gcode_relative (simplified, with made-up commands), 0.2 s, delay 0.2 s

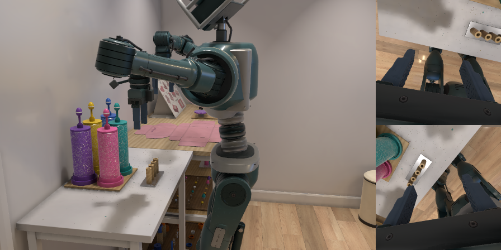R 278 -162 344, 0 1 -100, -65 -76 0, 70. L 282 161 284, 0 0 -100, 0 -100 0, 70. Base. Camera -74 1303 587, 16 -95 -25, -99 -17 0

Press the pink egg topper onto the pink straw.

M2
